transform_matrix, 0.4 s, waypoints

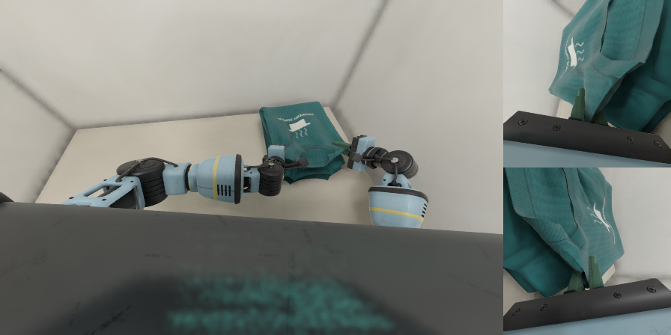R 574 -291 873, 72 49 -49, 52 10 85, 8. L 533 -81 875, 84 -25 -48, -51 -10 -85, 9. Base. Camera 142 5 1372, 53 4 -85, 7 -100 0
right matrix: -0.467 0.516 0.718 0.574 0.866 0.102 0.489 -0.291 0.179 0.851 -0.495 0.873; gripper: 0.008
left matrix: -0.162 -0.515 0.842 0.533 -0.963 -0.103 -0.248 -0.081 0.215 -0.851 -0.479 0.875; gripper: 0.009
base: 0.000 0.000 0.000

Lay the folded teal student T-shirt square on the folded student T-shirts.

right matrix: -0.465 0.523 0.714 0.570 0.866 0.103 0.489 -0.292 0.183 0.846 -0.501 0.869; gripper: 0.006
left matrix: -0.161 -0.519 0.839 0.528 -0.963 -0.104 -0.249 -0.081 0.216 -0.848 -0.483 0.870; gripper: 0.004
